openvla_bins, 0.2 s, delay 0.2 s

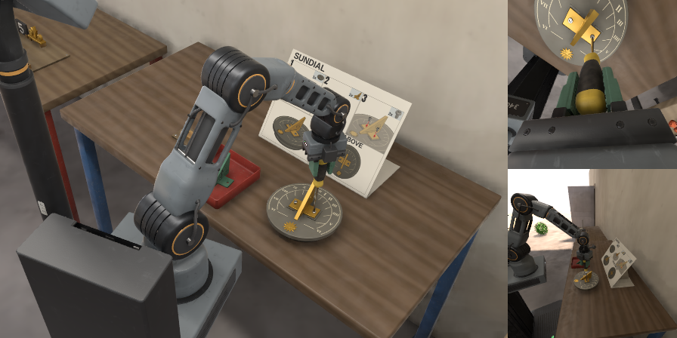R 169 -5 1394, -3 74 68, 97 -15 20, 29. Base. Camera 1982, 3 -74 -67

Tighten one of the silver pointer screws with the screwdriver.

128 128 128 125 193 186 0 128 128 128
